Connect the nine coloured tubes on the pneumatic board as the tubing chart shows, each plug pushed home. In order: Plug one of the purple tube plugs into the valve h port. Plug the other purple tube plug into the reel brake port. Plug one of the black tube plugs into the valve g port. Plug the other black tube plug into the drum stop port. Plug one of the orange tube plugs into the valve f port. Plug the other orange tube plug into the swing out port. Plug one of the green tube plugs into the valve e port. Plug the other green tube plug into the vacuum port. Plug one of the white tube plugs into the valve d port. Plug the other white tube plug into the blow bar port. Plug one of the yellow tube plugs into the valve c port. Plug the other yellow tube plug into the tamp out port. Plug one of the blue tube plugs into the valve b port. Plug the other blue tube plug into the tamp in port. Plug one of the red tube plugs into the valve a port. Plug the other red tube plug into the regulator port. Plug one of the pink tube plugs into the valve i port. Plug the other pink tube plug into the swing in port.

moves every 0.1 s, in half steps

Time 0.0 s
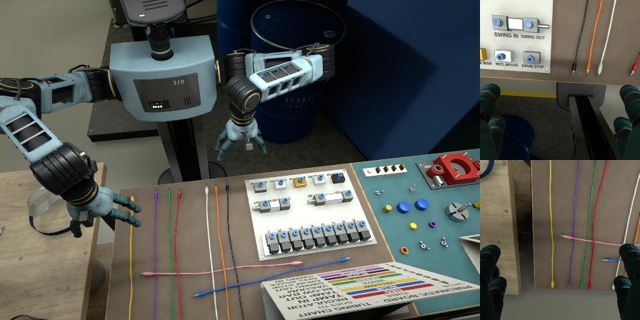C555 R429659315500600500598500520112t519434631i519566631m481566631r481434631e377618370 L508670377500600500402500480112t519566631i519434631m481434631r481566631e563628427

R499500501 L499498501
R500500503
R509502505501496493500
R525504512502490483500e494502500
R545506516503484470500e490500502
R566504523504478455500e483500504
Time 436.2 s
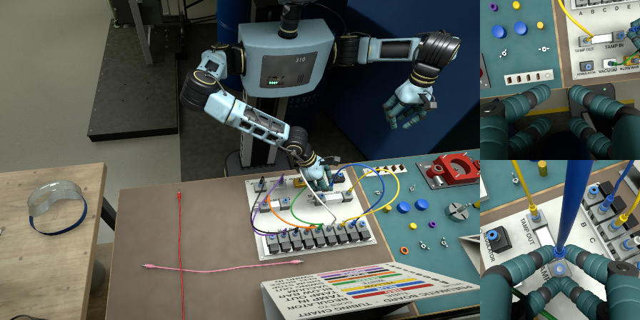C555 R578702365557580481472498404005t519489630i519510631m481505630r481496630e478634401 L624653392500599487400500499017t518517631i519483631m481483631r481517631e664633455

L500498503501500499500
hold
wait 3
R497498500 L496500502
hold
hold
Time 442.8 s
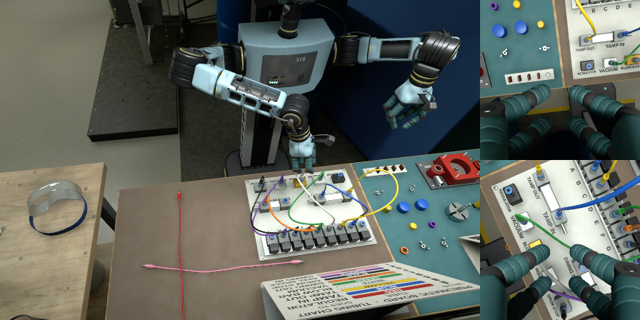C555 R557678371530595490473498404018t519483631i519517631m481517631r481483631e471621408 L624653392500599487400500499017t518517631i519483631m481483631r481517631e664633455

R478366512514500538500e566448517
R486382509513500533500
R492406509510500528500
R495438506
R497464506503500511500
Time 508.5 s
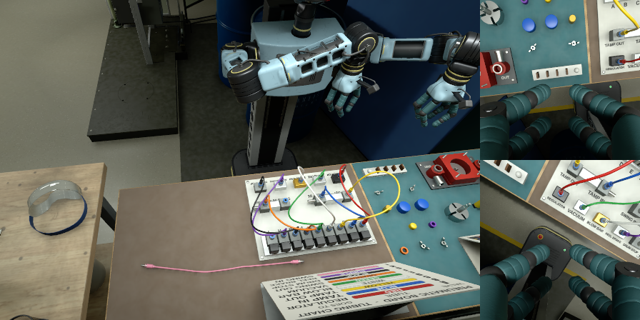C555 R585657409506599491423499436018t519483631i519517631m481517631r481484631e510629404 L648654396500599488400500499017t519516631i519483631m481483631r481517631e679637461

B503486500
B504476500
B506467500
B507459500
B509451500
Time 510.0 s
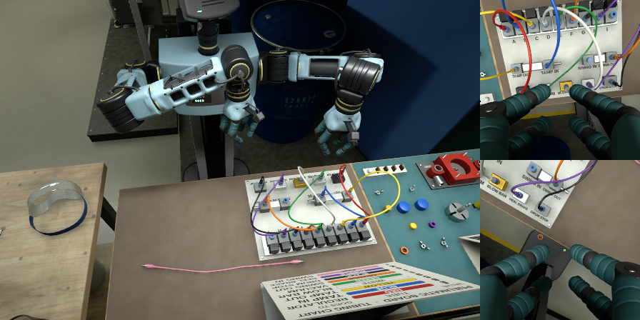C555 R504657381507599491423499436018t519483631i519517631m481517631r481484631e433629377 L567654367500599488400500499017t519516631i519483631m481483631r481517631e601637433

B510445500
B508452500
B507460500
B506469501
B504478501
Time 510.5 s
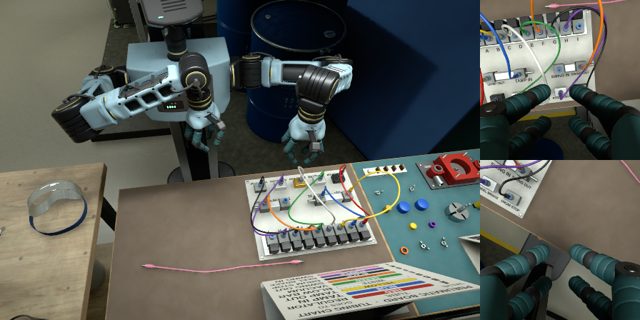C555 R483657373507599491423499436018t519483631i519517631m481517631r481484631e410629369 L546654360500599488400500498017t519516631i519483631m481483631r481517631e579637426

B502488500
hold
hold
hold
hold
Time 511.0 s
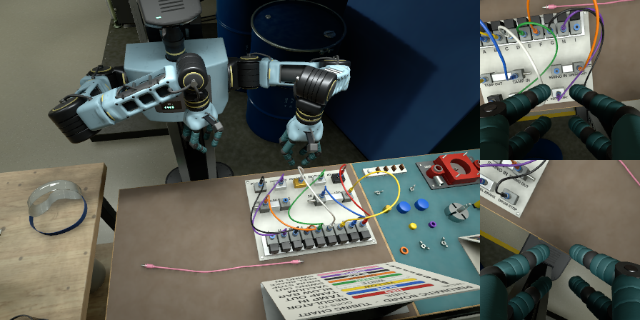C555 R482657373506599491423499436018t519483631i519517631m481517631r481484631e407629368 L545654360500599488400499498017t519516631i519483631m481483631r481517631e576637425

hold
hold
R496498502
hold
hold
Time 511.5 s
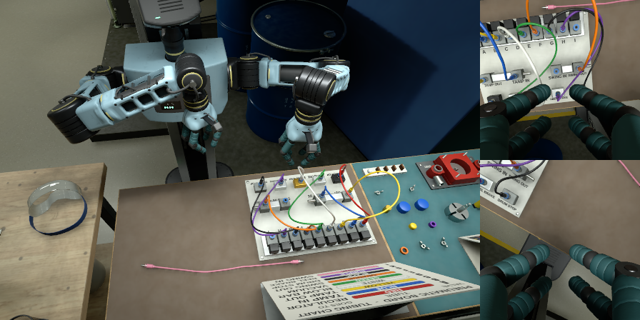C555 R482657373506599491423499436018t519483631i519517631m481517631r481484631e407629368 L545654360500599488400500498017t519516631i519483631m481483631r481517631e576637425

hold
hold
Rr500499500
Rt500494502i500506502m500506502r500493502
Rt500479504i500521504m500521504r500479504
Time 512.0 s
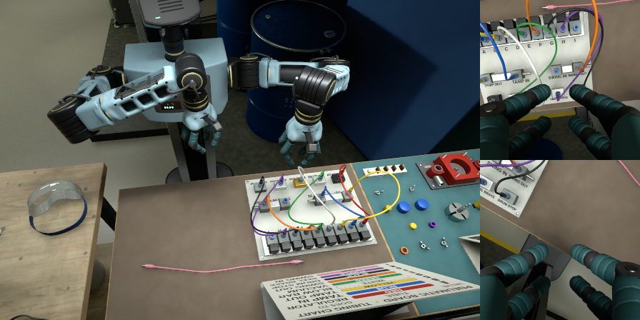C555 R481657373506599491423499436025t519479633i519520632m481520632r481480632e407629368 L545654360500599488400500498017t519516631i519483631m481483631r481517631e576637424

Rt500466503i500537503m500537503r500463503
Rt500461498i500539499m500540499r500460499
Rt500472496i500531496m500531496r500469496
hold
hold
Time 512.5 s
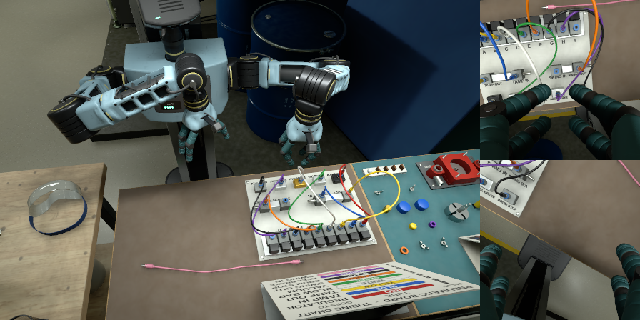C555 R481657373506599491423499436112t519435632i519564632m481564632r481436632e407629368 L545654360500599488400500498017t519516631i519483631m481483631r481517631e576637424

hold
R488508492501496501500t500504499i500496499m500496499r500504499e489496500
R479518478502490504500t500512500i500488500m500489500r500512500e473494500
R460536455503480506500i500488500m500489500e455492499
R443550435505472510500t500511500i500488500m500489500r500511500e443508494
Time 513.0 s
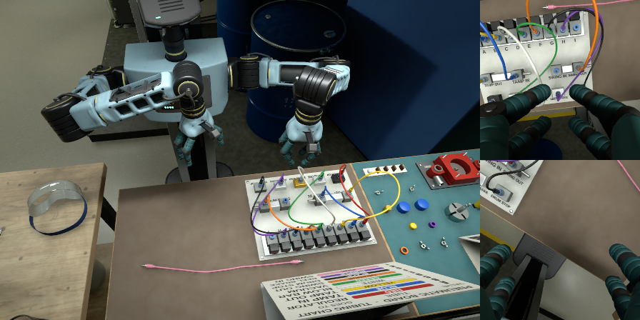C555 R478661368505600492427498431093t519446632i519554631m481555632r481445632e404628368 L545654360500599488400500498017t519516631i519483631m481483631r481517631e576637424

R430564420506464511500t500510500i500489500m500490500r500510500e441528487
R424570411508460512500t500510497i500489496m500490498r500510498e444544484
R422574407506458514500t500510490i500489490m500490493r500510493
R421574406506458514500t500515484i500484484m500488487r500512487
R421574406506460514500t500515484i500485484m500484483r500516483
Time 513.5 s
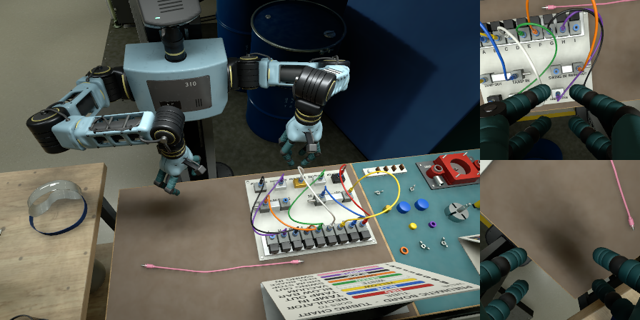C555 R464675350497600498449497414053t519466619i519535620m481538623r481462623e392636365 L545654359500599488400500498017t519516631i519483631m481483631r481517631e576637425

R421574406506460514500t499511488i500489488m500486486r500513486
R422576404506458514500t500509493i500492492m500490490r500510490
R422576404506458514500t500508496i500492495m500492493r500508493
R422576404506458514500t500503498i500492497m500492496r500508496
R424576406505458515500t500504499i500498498m500496498r500505498
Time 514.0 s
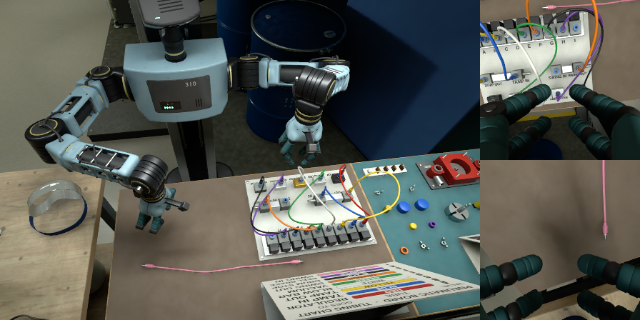C555 R448690330488599502476499403027t519478609i519521609m481522609r481478609e387644363 L545654360500599488400500498017t519516631i519483631m481483631r481517631e576637425

R428576410503462514500t500501500i500499499m500498499e500526497
R433576414503466511500t500503499i500496498m500496498r500504498
R440578423502476507500t500502500i500497500m500497500r500502500
R446580434500484506500t500503499i500496498m500496498r500505498
R454578444t500500501i500501501m500500501r500500501
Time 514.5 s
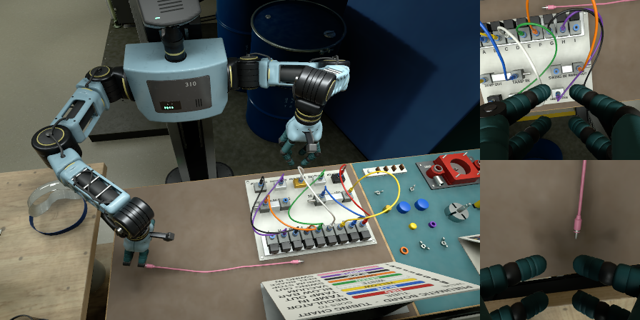C555 R436706314482598502496501400020t519482608i519518608m481518608r481482608e387651363 L545654360500599488400500498017t519516631i519483631m481483631r481517631e576637425

R461574454i500500501m500500501r500500501
R469562466
R478544477i500500501
R488526486
hold
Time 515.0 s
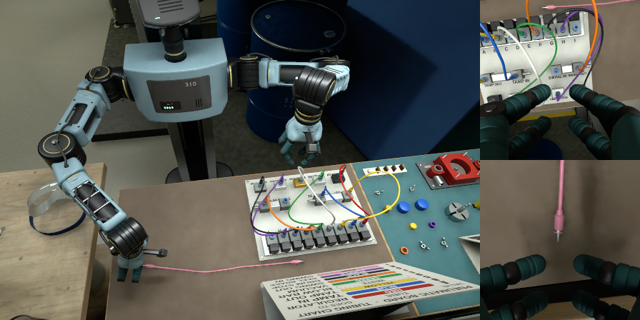C555 R431717307481598501496501400021t519481609i519519609m481518609r481482609e388656362 L545654360500599488400500498017t519516631i519483631m481483631r481517631e576637425

hold
hold
hold
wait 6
R499516504500502500500
R500538506500506500500
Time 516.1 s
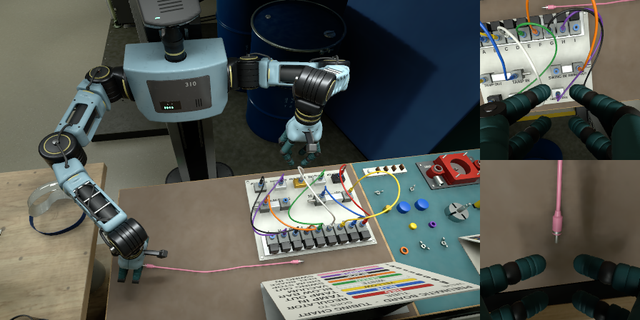C555 R431718307481598501496500400021t519481609i519519609m481518609r481482609e388657362 L545654360500599488400500498017t519516631i519483631m481483631r481517631e576637425

R500564508500510500500
R502580510500512500500e513532501
R500574508500510500500
R500558506
R499532504
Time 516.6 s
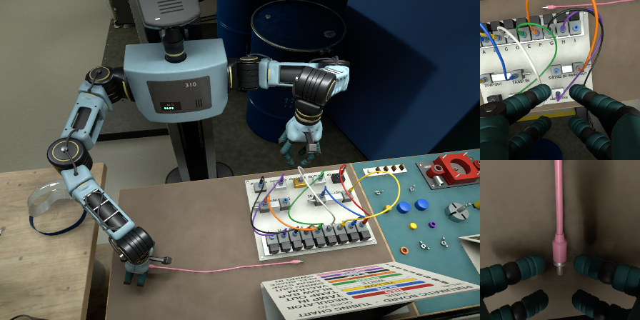C555 R431732308481598503489501401021t519481609i519519609m481518609r481482609e390662362 L545654359500599488400500498017t519516631i519483631m481483631r481517631e576638425

R500514503499502499500
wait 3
R497502503
R497504503
R497508503
hold
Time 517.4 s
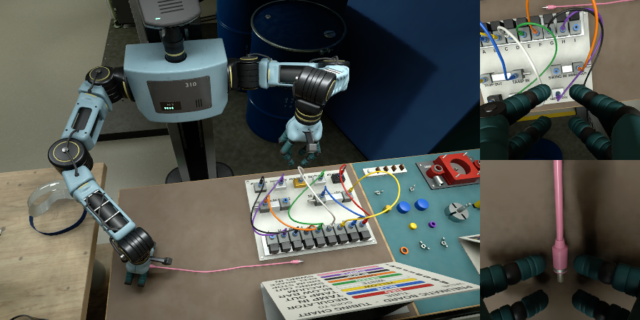C555 R431733308481598502489500401021t519481609i519519609m481518609r481482609e390663362 L545654360500599488400500498017t519516631i519483631m481483631r481517631e576638424

R499508501t500505500i500495500m500495500r500505500
hold
Rm500495500r500505500
Rt500504501i500496501m500495500r500505500
Rt500504501i500496501m500495500r500505500
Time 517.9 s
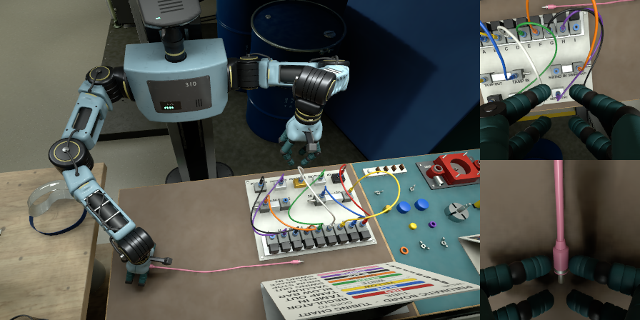C555 R432733308482598502489500401012t519486608i519514608m481513609r481487609e390663362 L545654360500599488400500498017t519516631i519483631m481483631r481517631e576638424

Rt500504501i500496501m500495500r500505500
R496508502t500500501i500501501m500495500r500505500
Rm500495500r500505500
R496508502t500501500i500499500m500500499r500501499
Rt500502500i500496499m500498498r500502498
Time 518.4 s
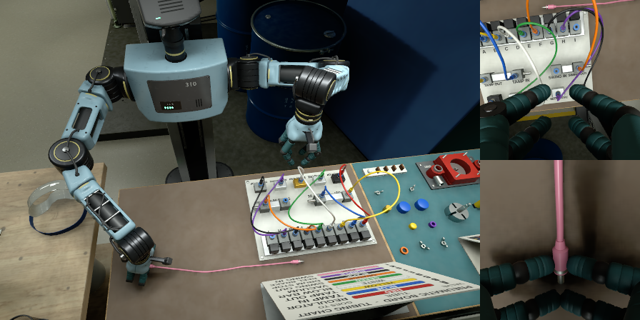C555 R432733309482598502489500401008t519489608i519513608m481507609r481493609e390664362 L545654360500599488400500498017t519516631i519483631m481483631r481517631e576638424

Rt500502499m500498497r500502497
hold
hold
R499494501500500500500t500502500
R497488503
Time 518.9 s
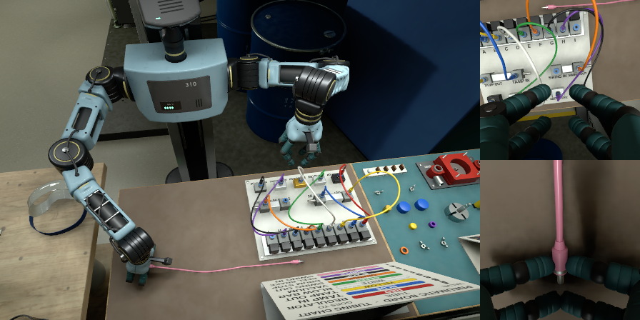C555 R432733308482598502489500401007t519489608i519512608m481507608r481494608e390664362 L545654360500599488400500498017t519516631i519483631m481483631r481517631e576638424

R497482503
R497478503t500503499i500496498m500498499r500502499
R495478509500504503500
R491482513500510503500
R487486523500522503500
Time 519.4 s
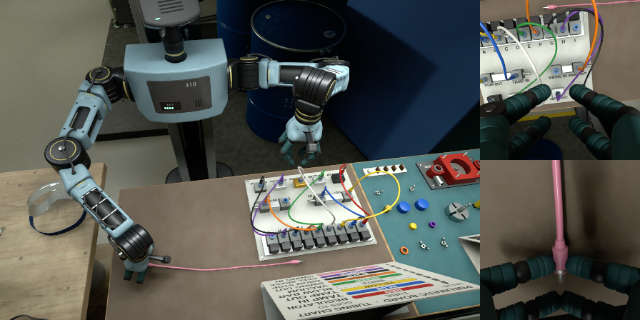C555 R431730309481598503486500401007t519489609i519512609m481507608r481494608e389662362 L545654360500599488400500498017t519516631i519483631m481483631r481517631e576638425

R486490533501534501500
R489494544500544500500
R495496550500550500500
R501498552500552500500
R505498554500554500500
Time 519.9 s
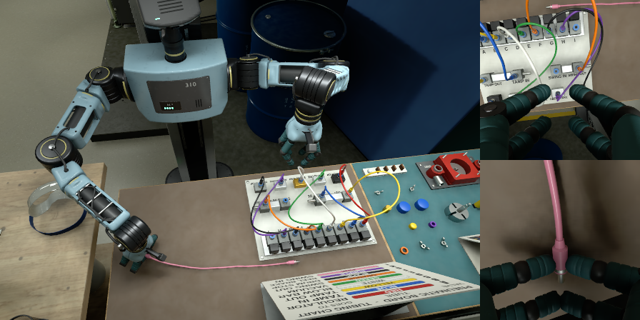C555 R430729318482598508456499410007t519489609i519512609m481507608r481494608e383662363 L544654360500599488400500498017t519516631i519483631m481483631r481517631e576638425

R508498553501554499500e479500505
R509500555501554499500e479498505
R511500556503554500500
R514500559503554500500
R515498560501554501500
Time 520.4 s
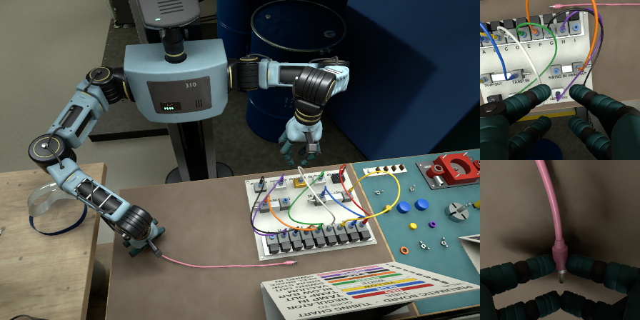C555 R432729329487598514426500433007t519489609i519512609m481507608r481494608e378662365 L545654360500599488400500498017t519516631i519483631m481483631r481517631e576638424

R518498563500554500500
R520498567500554500500
R520500573501552499500t500502499i500497499m500497499r500503499
R520500578501550499500
R517500570501542499500t500504501i500497502m500498501r500502501
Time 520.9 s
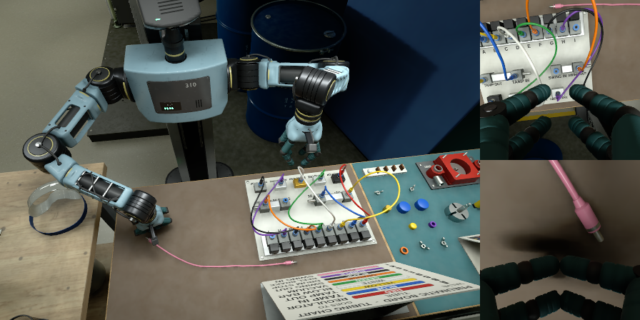C555 R437729343493598517407500463000t519493607i519508607m481506608r481494608e373663367 L545654360500599488400500498017t519516631i519483631m481483631r481517631e576638424

R512498546501528499500t500503502
R505498524t500503501i500497501
Rt500501499i500498499m500496498r500504498
Rt500502498i500497498r500505497
R499500501501500501500
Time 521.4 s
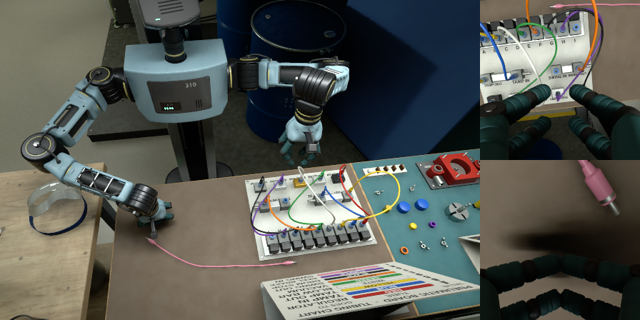C555 R438728347495598519404500472000t519494609i519507609m481506610r481494610e371664367 L545654359500599488400500498017t519516631i519483631m481483631r481517631e576638424

hold
Rt500501499r500503498
hold
R499494501i500498499m500497498r500502498
R500482497t500496500i500503500m500502499r500497499
R502464491t500490500i500509500m500510499r500490499
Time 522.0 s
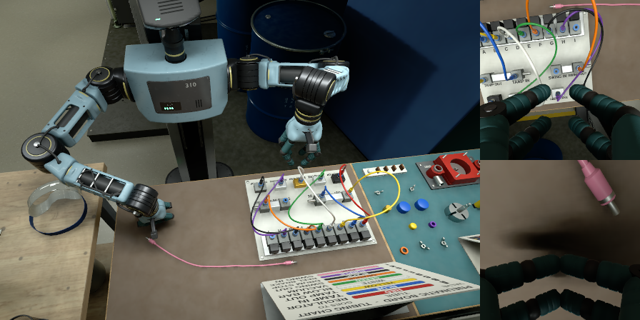C555 R438728347494598519404500472000t519493609i519507609m481507610r481493610e371664367 L545654360500599488400500498017t519516631i519483631m481483631r481517631e576638424

R505440483t500489500i500512500m500513500r500487500
R506424479t500491500r500490500
R506426479t500496500m500506500
R504442484i500502500
R501464490
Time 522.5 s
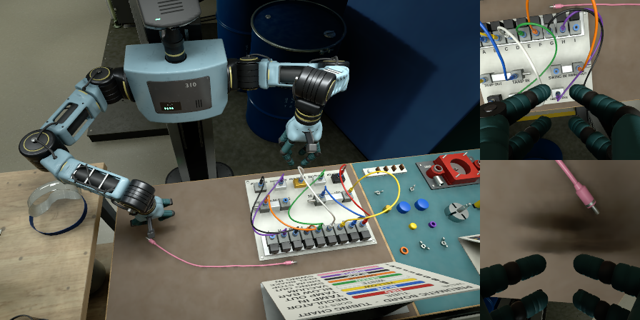C555 R439715343494598519404500472021t519481609i519519609m481519609r481481609e373659366 L545654360500599488400500498017t519516631i519483631m481483631r481517631e576638424

R500482497m500499500
Rr500501500
hold
hold
R494500497500494500500
R490502493500488500500
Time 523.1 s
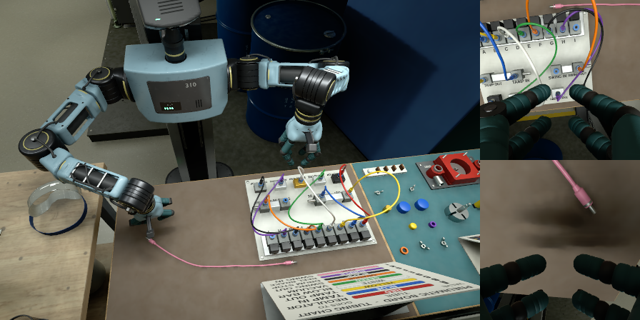C555 R439713342494598519404500471021t519481609i519519609m481518609r481482609e374658366 L545654360500599488400500498017t519516631i519483631m481483631r481517631e576638424

R482504487500476500500
R477506481499466499500
R471506476499458499500
R468508470499454499500
R466508469500452500500
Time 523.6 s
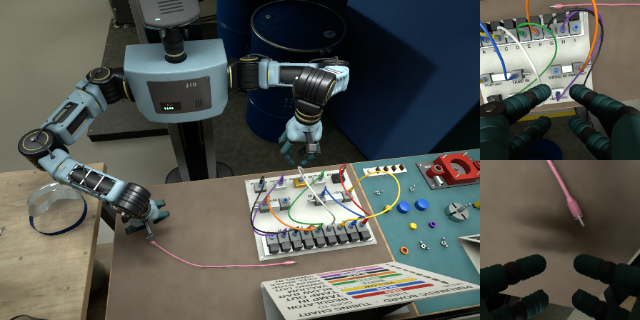C555 R435714338491598517413500450021t519481609i519519609m481518609r481482609e373659366 L545654360500599488400500498017t519516631i519483631m481483631r481517631e576638424

R466508469500452500500e501492499
R466508469499452501500
R466508469497452500500
R469506469499452499500
R470506470499456499500
